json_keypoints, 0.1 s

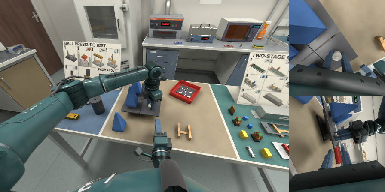R 418 14 71, 98 18 -5, 5 0 100, 26. L 527 59 71, 0 0 -100, -77 -64 0, 27. Base. Camera 111 15 515, 73 14 -67, 18 -98 0
{"right": {"points": [300.2, -8.5, 76.1, 417.0, 13.6, 47.7, 419.1, 13.5, 93.4]}, "left": {"points": [527.5, 58.9, 191.1, 509.3, 43.9, 71.2, 545.0, 73.9, 71.1]}, "base": [0.0, 0.0, 0.000]}

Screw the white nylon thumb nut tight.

{"left": {"points": [527.4, 58.8, 191.3, 503.5, 39.0, 71.4, 550.8, 78.6, 71.3]}}
